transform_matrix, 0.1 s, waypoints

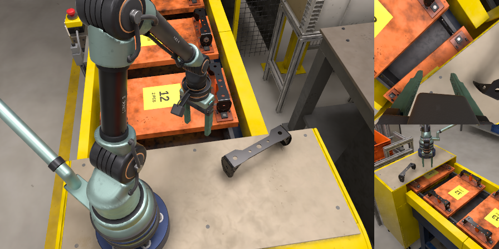R 305 29 179, 0 0 -100, -2 -100 0, 60. Camera -81 -266 849, 45 39 -81, 61 -79 -4
matrix: 1.000 -0.017 0.003 0.305 -0.017 -1.000 0.000 0.029 0.003 0.000 -1.000 0.179; gripper: 0.060

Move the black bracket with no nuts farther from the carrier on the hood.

matrix: 0.996 -0.088 0.002 0.310 -0.088 -0.996 0.000 -0.004 0.002 0.000 -1.000 0.184
